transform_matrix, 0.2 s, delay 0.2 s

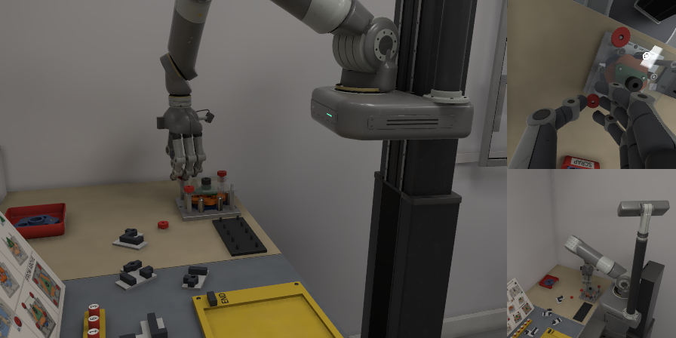R 480 -197 96, 0 0 -100, -43 90 0, 19, tips 0 -19 175, 30 13 176, 0 23 179, -30 14 176. Base. Camera 500 1082 467, -16 -95 -28, -99 16 2
matrix: -0.905 -0.426 0.002 0.480 -0.426 0.905 0.003 -0.197 -0.003 0.002 -1.000 0.096; gripper: 0.019; thumb: 0.000 -0.019 0.175; index: 0.030 0.013 0.176; middle: 0.000 0.023 0.179; ring: -0.030 0.014 0.176
base: 0.000 0.000 0.000

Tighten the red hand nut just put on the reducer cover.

matrix: -0.917 -0.398 0.002 0.481 -0.398 0.917 0.002 -0.196 -0.003 0.001 -1.000 0.096; gripper: 0.004; thumb: 0.000 -0.013 0.173; middle: 0.000 0.014 0.176
